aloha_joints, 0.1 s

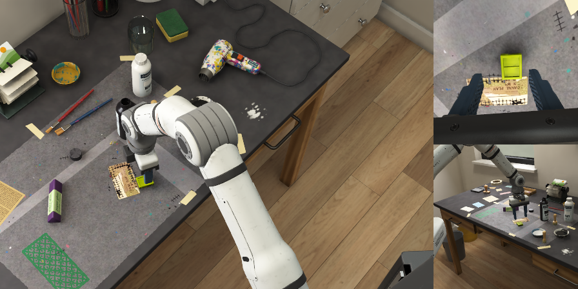R joints 61 52 92 -2 36 -78, 345 -516 819, -2 -1 -100, -32 95 -1, 57. Torso joints 530. Camera 326 415 2415, -9 -53 -84, -100 7 6
[1.057, 0.907, 1.598, -0.036, 0.633, -1.359, 0.51, 0.530]

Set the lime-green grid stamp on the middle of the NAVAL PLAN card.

[1.066, 0.935, 1.599, -0.003, 0.603, -1.389, 0.49, 0.530]
